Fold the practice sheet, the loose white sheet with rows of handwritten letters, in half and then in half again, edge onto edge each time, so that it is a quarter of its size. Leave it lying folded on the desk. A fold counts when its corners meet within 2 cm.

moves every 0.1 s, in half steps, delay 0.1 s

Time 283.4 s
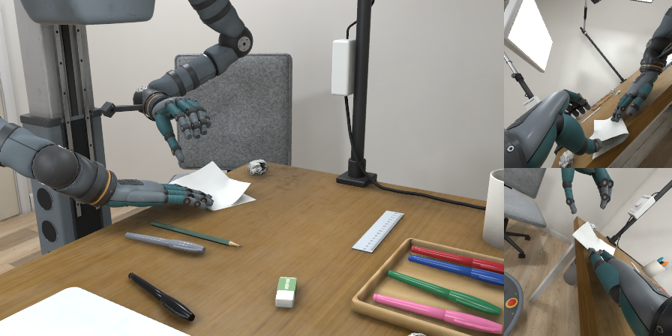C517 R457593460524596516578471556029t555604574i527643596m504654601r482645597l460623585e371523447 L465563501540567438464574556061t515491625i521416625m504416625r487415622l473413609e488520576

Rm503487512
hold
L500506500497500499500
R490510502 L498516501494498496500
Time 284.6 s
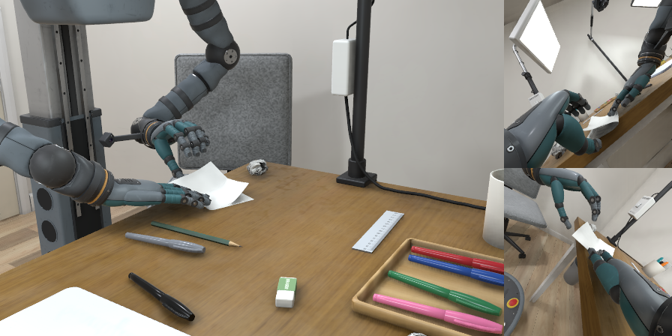C517 R456592461524596516578471556030t555604574i527643596m504654602r482645598l460623585e370523448 L465573500547556432468583546061t515491625i521416625m504416625r487415622l473413609e480527570

L505524491496500497500
Rm503487512 L507520488496500497500
Rm503487512 L509518487496500497500
L507516488
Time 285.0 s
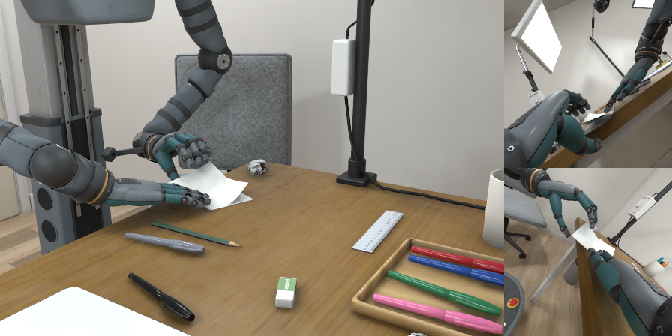C517 R456592461523596516578472556029t555604574i527643596m504654602r482645598l460623585e370523448 L466578498549552430470585543061t515491625i521416625m504416625r487415622l473413609e476530567

L506510493499500498500
hold
hold
Lt500501500i500501500m500501500r500501500l500501500
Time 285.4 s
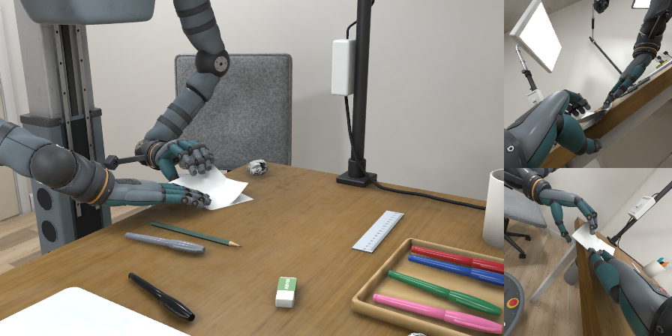C517 R456592461524596516578471556029t555604574i527643596m504653602r482645598l460623585e370523448 L467581496550551430471586542061t515491625i521416625m504416625r487415622l473413609e475531565

Lt500497500i500505500m500505500r500505500l500505500
hold
Li500505500m500505500r500505500l500504500
Lt500497500i500505500m500505500r500505500l500504500
Lt500497500i500505500m500505500r500505500l500504500
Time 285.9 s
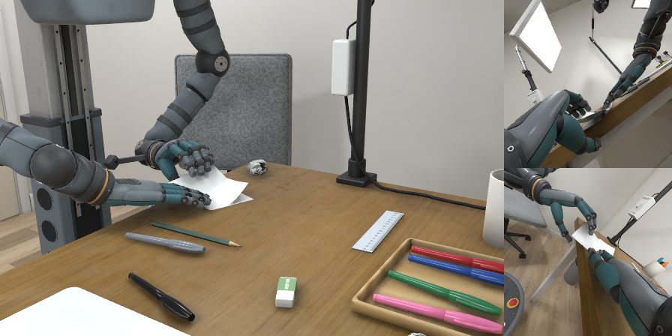C517 R456592461524596516578471556029t555604574i527643596m504653602r482645598l460623585e370523448 L467581496550551430471586542053t515489625i521420625m504421626r487420622l473418609e475531565

Lt500497500i500505500m500505500r500505500l500504500
Lt500496500i500505500m500505500r500505500l500504500
Lt500495500i500505500m500505500r500505500l500504500
Lt500495500i500505500m500505500r500505500l500504500
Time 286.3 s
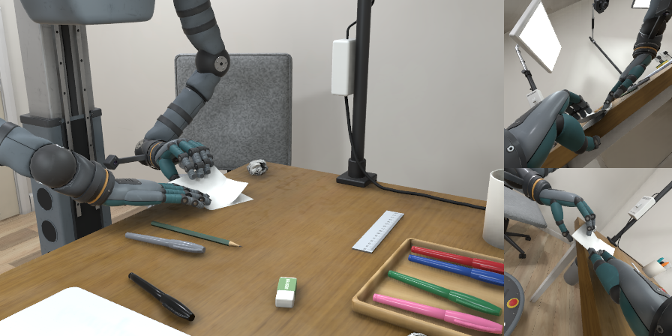C517 R456592461524596516578471556029t555604574i527643596m504653602r482645598l460623585e370523448 L467581496550551430471586542044t515485625i521427626m504427625r487426622l473423609e475531565

Lt500494500i500506500m500505500r500505500l500504500
Lt500494500i500506500m500505500r500505500l500504500
Lt500494500i500506500m500506500r500505500l500505500
Lt500493500i500506500m500506500r500505500l500505500
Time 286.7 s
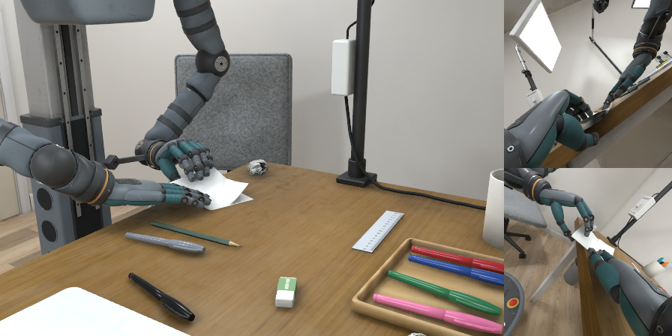C517 R456592461524596516578471556029t555604574i527643596m504653602r482645598l460623585e370523448 L467581496550551430471586542032t515480625i521433626m504432626r487431622l473427609e475531565

Lt500493500i500506500m500506500r500505500l500505500
Lt500493500i500506500m500506500r500505500l500505500
Lt500494500i500506500m500506500r500505500l500505500
Lt500493500i500506500m500506500r500505500l500505500
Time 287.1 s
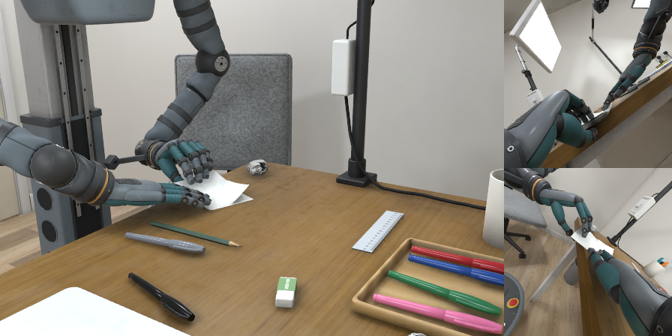C517 R456592461524596516578471556029t555604574i527643596m504653602r482645598l460623585e370523448 L467581496550551430471586542017t515471625i521440626m504440626r487438622l473433609e475531565

Rm502488512 Lt500493500i500506500m500506500r500505500l500505500
Lt500493499i500507499m500506499r500505500l500505500
Lt500493499i500507498m500506499r500505500l500505500
Lt500493499m500507499r500505500l500505500
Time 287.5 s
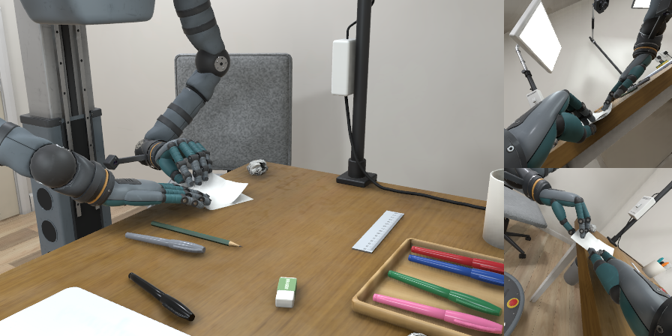C517 R456592461524596516578471556029t555604574i527643596m504653602r482645598l460623585e370523448 L467581496550551430471586542003t515464625i521446626m504446626r487444622l472440609e475531565

Lt500495499i500504499m500503499r500507500l500508500
Lt501489497i499508498m501504498l500507500
Lt501483494i499511496m501506496
L502500499t501482494m501507497
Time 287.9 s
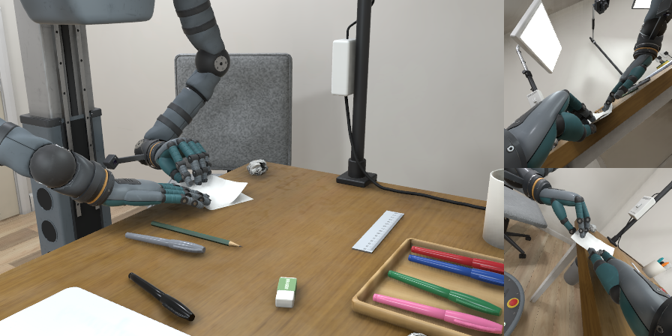C517 R456592461524596516578472556029t555604574i527643596m504654602r482645597l460623585e370523448 L467580496550551430471586541001t515464626i522447626m503448627r487450622l472447610e475531565

L502500499
Rm503487512 L501500502i498511496
L501500502
Lt501484494
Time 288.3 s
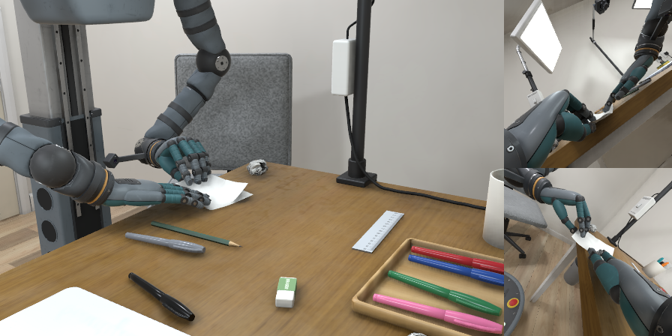C517 R456592461524596516578471556029t555604574i527643596m504654602r482645597l460623585e370523448 L467579496550551429471586541000t515462625i522448626m504449626r487452622l472451609e476530566

L499500503t501483494
hold
hold
hold
L502494499506500504500
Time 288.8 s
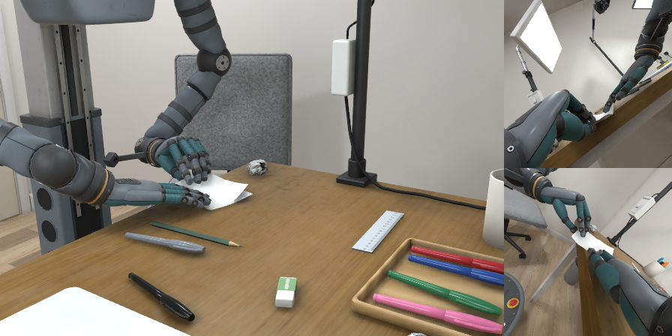C517 R456592461524596516578471556029t555604574i527643596m505653602r482645597l460623585e370523448 L467579496550551430471586542000t515462625i522449626m504449626r487453622l472451609e476530566

Rm502488512 L504486498513500509500
L504482498516500510500
L503480496518502509500
Rm501488512 L504480494518502509500
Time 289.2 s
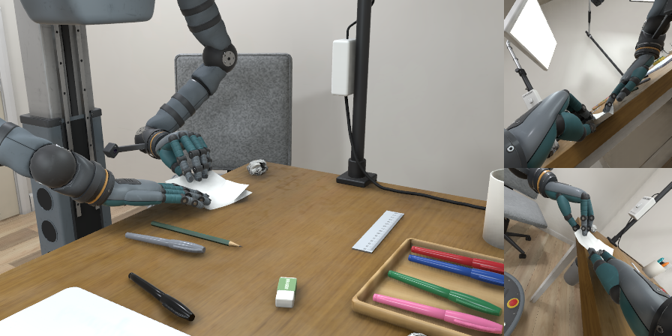C517 R456592461524596516578471556029t555604574i527643596m505653602r482645597l460623585e370523448 L468577496547557433467582547000t515462625i522449626m504450626r487453622l472451609e480528569

L504480494519502511500
L506482493519502511500
L506482493521502512500
L506484493521502512500
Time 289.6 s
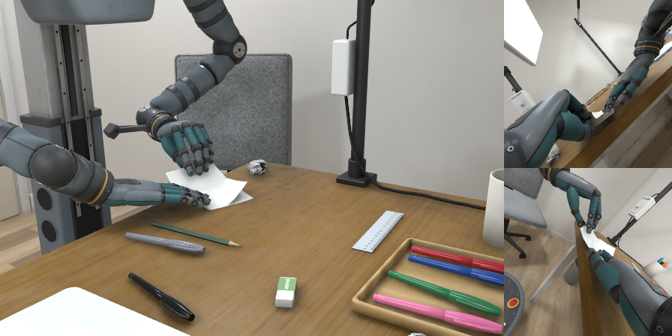C517 R455592461524596516578471556029t555604574i527643596m505654602r482645598l460623585e370523448 L469573494540571443461570560000t515461625i522450626m504451626r487453622l472451609e486524572

Rm501487512 L506484493519502513500
L507486490520500515500
Rm500487512 L507486490522500514500
L508486489522502514500
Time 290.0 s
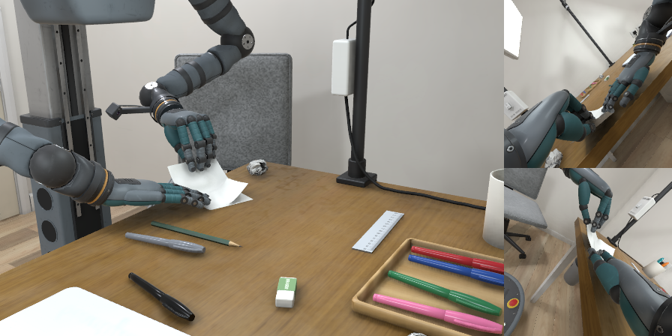C517 R456592461524596516578471556029t555604574i527643596m505653602r482645598l460623585e370523448 L470571493533582453456557569000t515461625i522450626m504451626r487453622l472451609e490520574

L510488489522502514500
L508490489523502516500
Rm501488512 L507492488523502516500
L509492487523502516500
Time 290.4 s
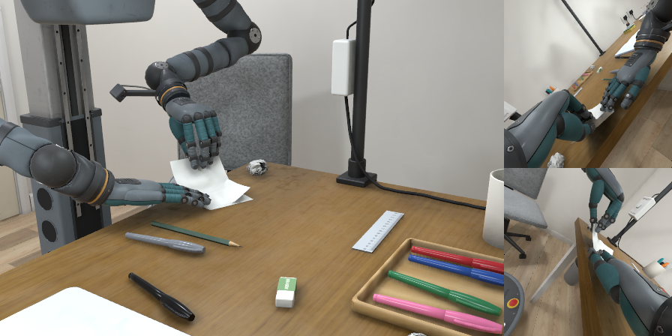C517 R456592461524596516577471556029t555604574i527643596m504653602r482645598l460623585e370523448 L471568491521593470451536579000t515461625i522450626m504451626r487453622l472451609e494518573

L509494487523502516500
L509494487520502515500
L509494487520502515500e526490466
L509494487520502515500
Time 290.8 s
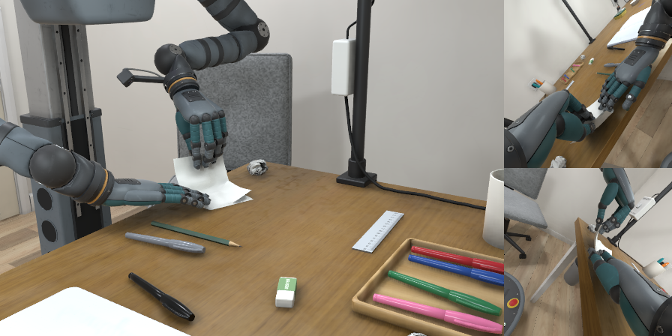C517 R455592461524596516577471556029t555604574i527643596m505653602r482645598l460623585e370523448 L473567488510599486449517585000t514461625i522450626m504451626r487453622l472451609e499516568

L509496487520502515500
Rm500488511 L507498488519500513500
L507498488519500513500
L508498489517502512500
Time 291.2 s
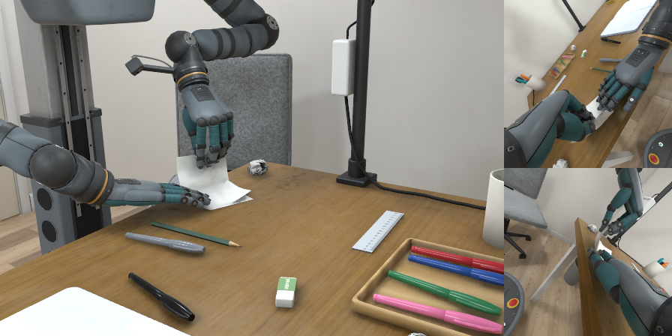C517 R456592461524596516577471556029t555604574i527643596m505653602r482645598l460623585e370523448 L475566486499600501449498586000t514461625i522450626m504451626r487453622l472451609e504514561

L508498489517502512500
R494510501 L507498488516502510500
L507500490513502509500
L505500496507500506500
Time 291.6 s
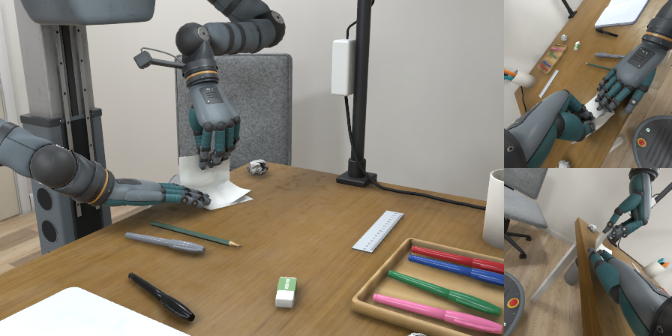C517 R456592461523596516577471556029t555604574i527643596m504653602r482645598l460623585e370523448 L477566483490598514452483586000t514461625i522450626m504451626r487453622l472451609e507512554

Rm501488512
hold
L499500503500500500500
hold
hold
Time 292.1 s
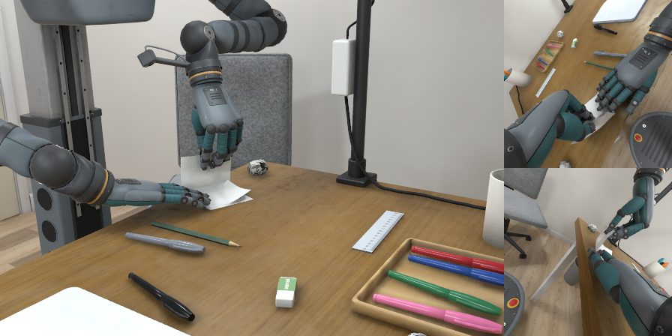C517 R456593461524596516577471556029t555604574i527643596m504653602r482645598l460623585e370523448 L477566483487598518452478585000t514461625i522450626m504451626r487453622l472451609e507512553

R496502500
R496494500
R494488496m500489511
R489486492 L498498501
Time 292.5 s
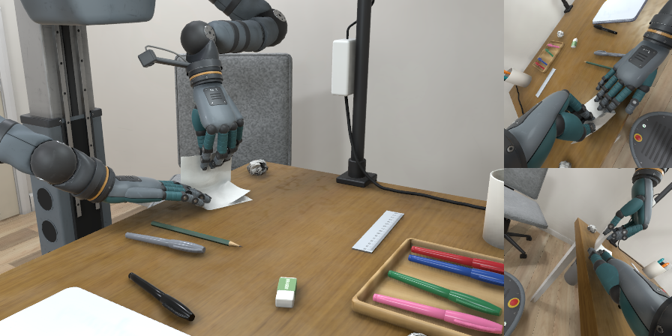C517 R456591461523596516578472557028t555604574i527643596m505651605r482645598l460623585e370522447 L477566483487598518452478585000t514461625i522450626m504451626r487453622l472451609e507512553

R482486484m500494505
R475486479m500498502
R468484475497500504500
R464482475497500504500m500506494 L500500500501500502500
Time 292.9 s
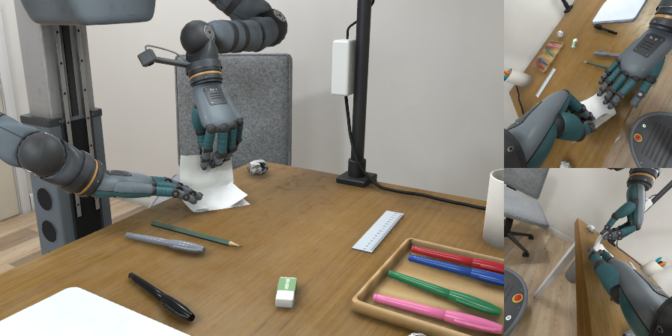C517 R451588457521597515578474557025t555604574i527643596m505644612r482645598l460623585e367519444 L477565483487598518452478585000t514461625i522450626m504451626r487453622l472451609e507512553

R462480480497500504500m500507493 L502502499504500505500
R465478488497500504500m500507493 L503502496510500507500
R471480496m500505495 L503500496512500507500
R479484503 L506500493513500509500e510488475
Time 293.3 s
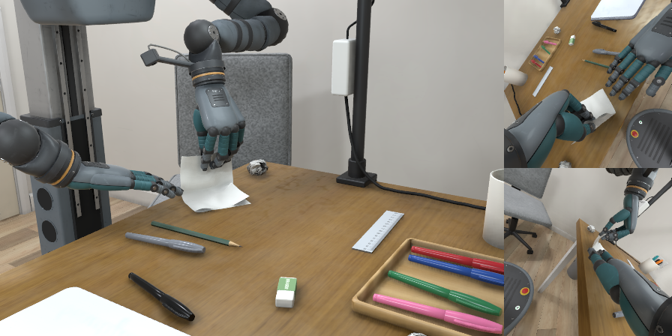C517 R444584453519597513579477557028t555604574i527643596m505651605r482645598l460623585e361512441 L477566482484596521453474584000t514461625i522450626m504451626r487453622l472451609e508511551

R489490505 L506500493514502511500
L506502493514502511500
R499500503 L507504492517500512500
L509504491517500512500
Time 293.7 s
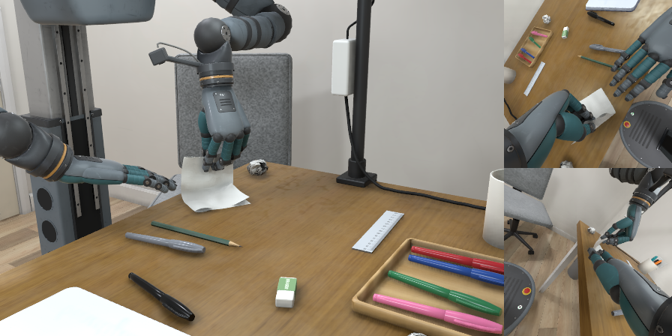C517 R442581453519597513579477557029t555604574i527643596m505653602r482645598l460623585e358509441 L479566480476591533457459580000t514461625i522450626m504451626r487453622l472451609e509509546

L507504490517502512500
L507504490517502512500
L508504489517500512500
L508506489517500512500
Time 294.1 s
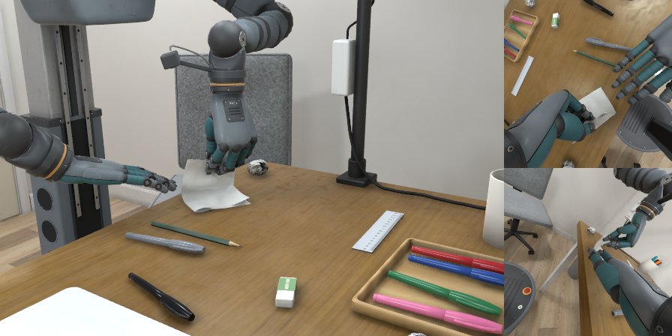C517 R442582453518597513579477557029t555604574i527643596m505653602r482645598l460623585e359509441 L480567478468583545462445574000t514461625i522450626m504451626r487453622l472451609e509508539

L508506489517500512500
L508506489515500513500
L509508491515500513500
L509510491516500510500
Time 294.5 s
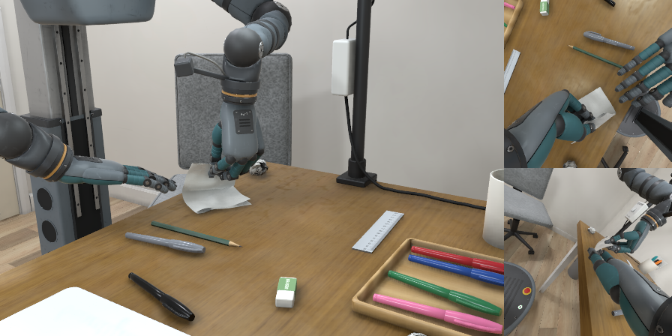C517 R442582453518597513579477557029t555604574i527643596m505653602r482645598l460623585e359509441 L482568476460573555468432566000t514461625i522450626m504451626r487453622l472451609e508508532

L507512490515500508500
L507512492513500509500
L507512492512500507500
L508510494510500507500
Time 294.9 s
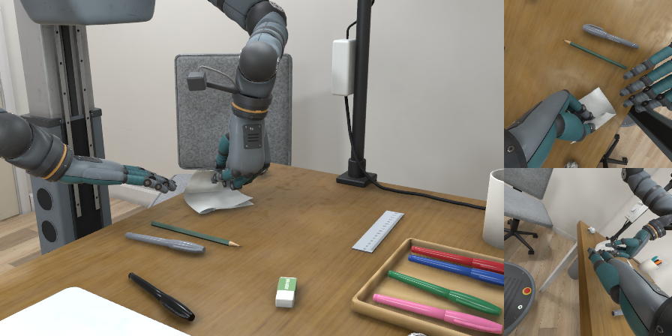C517 R442582453518597513579477557029t555604574i527643596m505653602r482645598l460623585e358509441 L483570474455563563474423558000t514461625i522450626m504451626r487453622l472451609e505508524

L504506498506500504500
hold
hold
hold
hold
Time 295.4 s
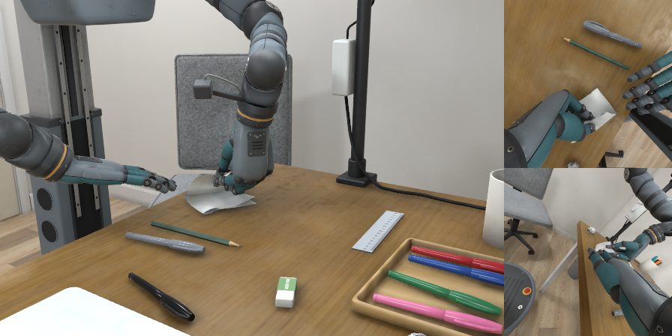C517 R442582453518597513579477557029t555604574i527643596m505653602r482645598l460623585e358509441 L484571473453559566476420555000t514461625i522450626m504451626r487453622l472451609e503507520

hold
hold
L500500504
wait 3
L500500500491500495500t502486495i499508497m500503498r500499500l500499500
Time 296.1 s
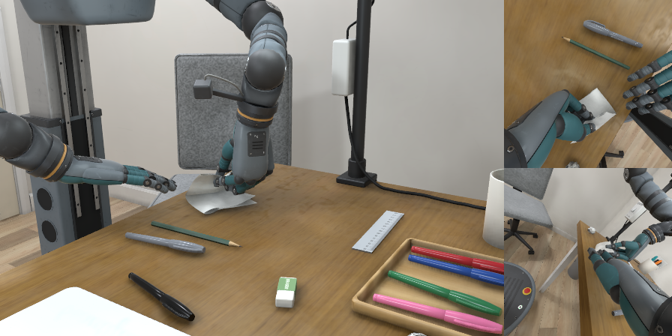C517 R442582453518597513579477557029t555604574i527643596m505653602r482645598l460623585e358509441 L484571473453559566476420555000t514461625i522450626m504451626r487453622l472451609e503508520

L502500499483500488500t501495498i499500499m500496499r500493500l500495500
L503500501482500484500t501505499i499490501m500489500r500488500l500489500
L503500501482500484500t501508500i499487501m500489500r500486500l500487500
L500500500482500484500t501508500i500486499m500490500r500490500l500491500
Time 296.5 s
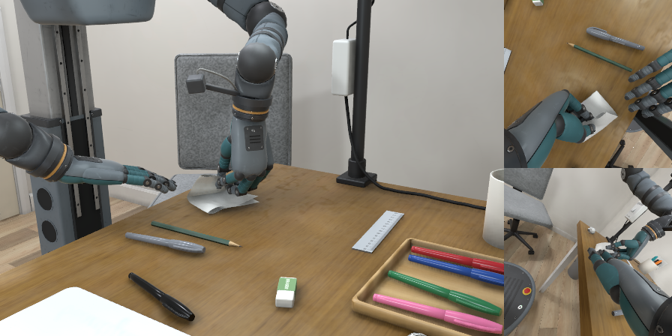C517 R442582453518597513579477557029t555604574i527643596m505653602r482645598l460623585e358509441 L485572472459570558469429564003t514463624i521447626m504444625r487444622l472443609e505508525

L500498500482500484500i500490499m500495500l500494500
L501498502482498484500t500502500i500497499m500498500
L502498504482498484500e510498526
L499498503480500485500t500499500
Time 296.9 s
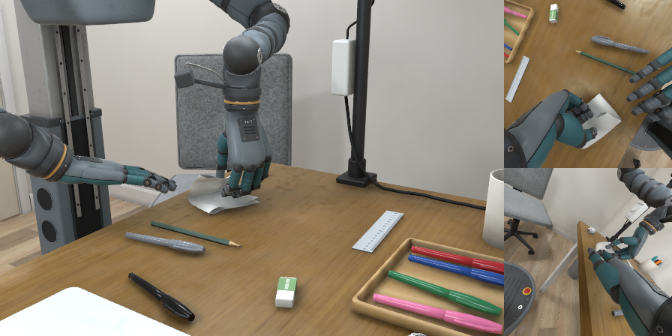C517 R442582453518597513579477557029t555604574i527643596m505653602r482645598l460623585e358509441 L485572472468582547461443572019t515470625i521436626m504437625r487437622l472435609e507509531

L498498501480500485500i500501500
L499498503480498485500
L501498502482498486500
L499498503489500492500
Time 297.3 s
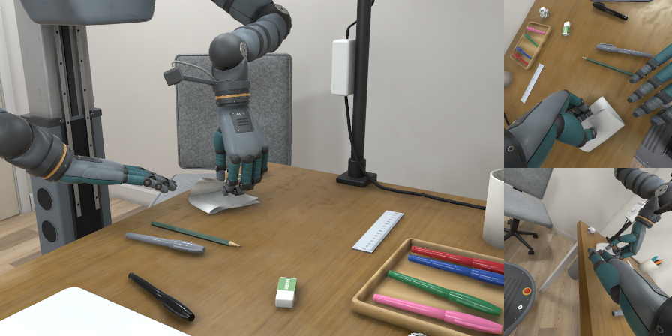C517 R442582453518597513579477557029t555604574i527643596m505653602r482645598l460623585e359509441 L486572471478592534454460579017t515469625i521437626m504437625r487437622l472435609e508509537

hold
hold
L502500499494500496500t500502500i500498500m500498500r500497500l500497500
L503500496488500493500t500508500i500492500m500492500r500492500l500492500
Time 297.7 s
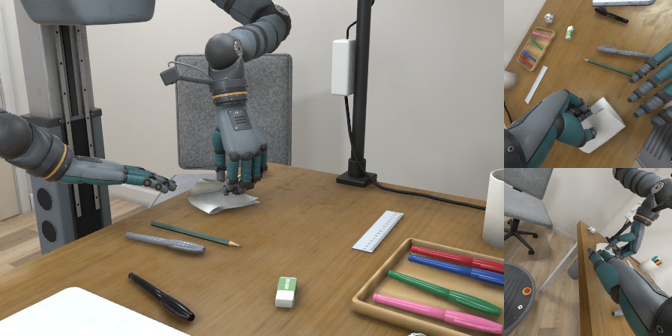C517 R442582453518597513579477557029t555604574i527643596m505653602r482645598l460623585e359509441 L486572471481593531453464581017t515469625i521437626m504437625r487437622l472435609e508509539

L503500496484498490500t500511500i500489500m500489500r500490500l501490500
L503500496484498490500r500492500l500491500
L503498496485498492500
L503498496485498492500l500498500
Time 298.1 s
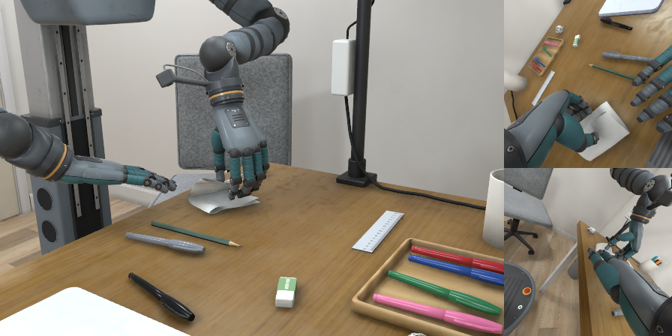C517 R442582453518597513579477557029t555604574i527643596m505653602r482645598l460623585e359509441 L487572469487597520450476584038t515479625i521427626m504427625r487427622l472424610e508511542

L502500499486500489500
L500500500486500489500
L501500497484500490500
L501502497485500492500e498504514
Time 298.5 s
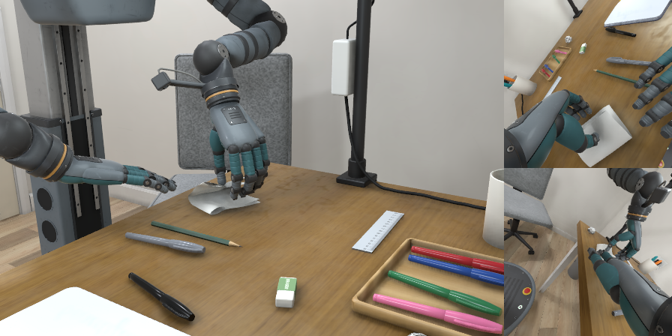C517 R442582453518597513579477557029t555604574i527643596m505653602r482645598l460623585e359509441 L488572468494599510449488585039t515480625i521426626m504426625r487426622l472423609e507512545

L502502499485500492500
L502504499484500490500
L500506500485500492500
L500504500485500492500
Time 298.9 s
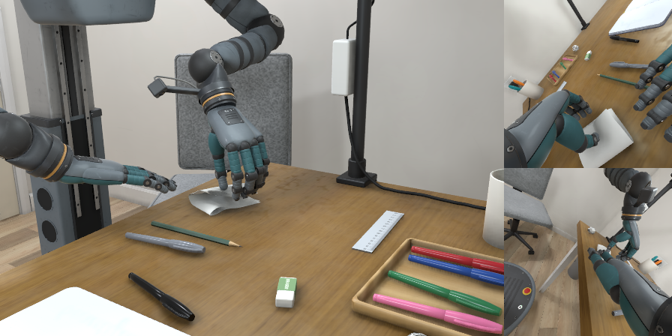C517 R442582453518597513579477557029t555604574i527643596m505653602r482645598l460623585e359509441 L488573467501600499449501586039t515480625i521426626m504426625r487426622l473423609e505514548

L502506499482500491500
L502508499485500492500
L501506502491500495500
L501502502
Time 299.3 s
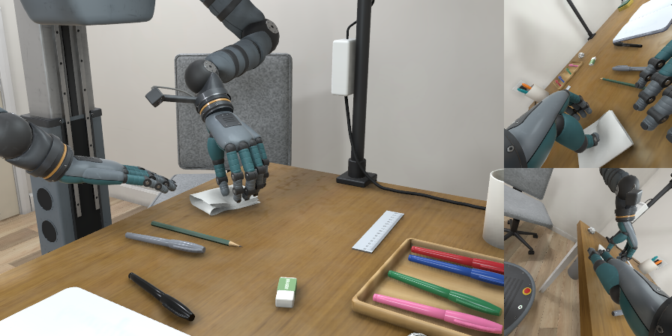C517 R442582454518597513579477557029t555604574i527643596m505653602r482645598l460623585e359509441 L489574466508599487449515585039t515480625i521426626m504426625r487426622l473423609e503516552

hold
hold
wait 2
R505498506
R514498511
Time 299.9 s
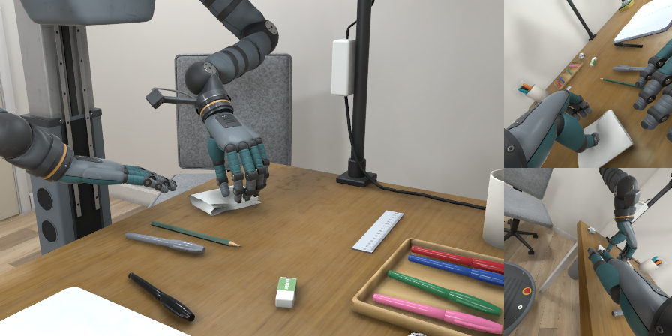C517 R442582453518597513579477557029t555604574i527643596m505653602r482645598l460623585e359509441 L489574466508599486449516585039t515480625i521426626m504426625r487426622l473423609e502517553

R520500515
R521500517 Lt500501500
R521500517500502500500
R518502516
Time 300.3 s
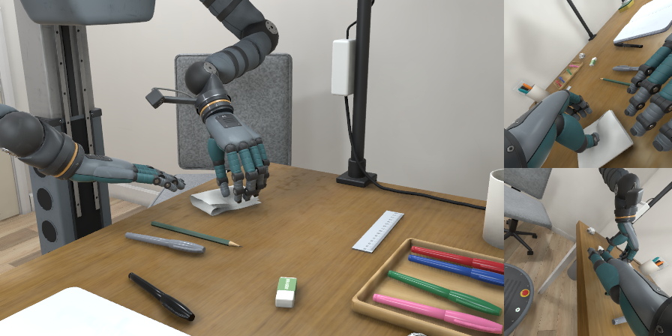C517 R445582456518597513579478557029t555604574i527643596m505653602r482645598l460623585e361512441 L489574466508599486449516585040t515480625i521426626m504426625r487426622l473423609e502517553

R518504516
R520506515
R520510515
R518514514
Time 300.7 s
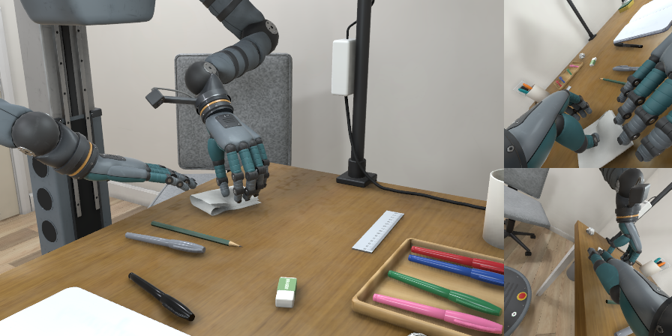C517 R450583459518597513579478557029t555604574i527643596m505653602r482645598l460623585e364515442 L489574466508599486449516585040t515481625i521426626m504426625r487426622l473423609e502517553

R511518508
R504518505 Lt500499500
R501520502
R501518502
